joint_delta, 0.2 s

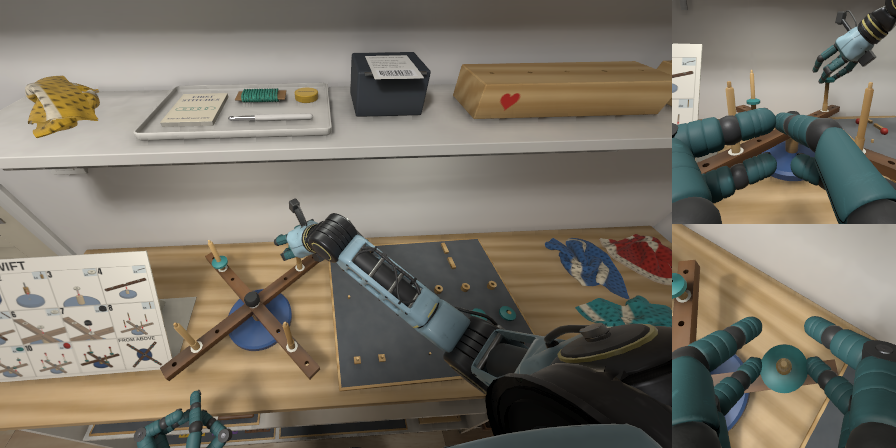R joints 17 18 -27 105 11 -66 108, 585 -122 199, 71 18 -68, 25 -97 0, 30, tips 19 -24 131, 19 23 131, -19 25 131, -19 -25 131. L joints -51 20 -13 115 -2 38 95, 320 135 192, 89 -43 16, -43 -90 0, 0, tips 1 0 133, 19 -13 105, -19 -13 106, -19 13 105. Torso joints 823. Base. Head -24 46. Camera 125 -33 724, 64 -28 -72, -41 -91 0

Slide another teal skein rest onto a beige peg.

R494499498491496514500501t500500500i500500500m500477492r500524492 L500500500500500500500501t500500500i500500500m500500500r500500500 B500500500
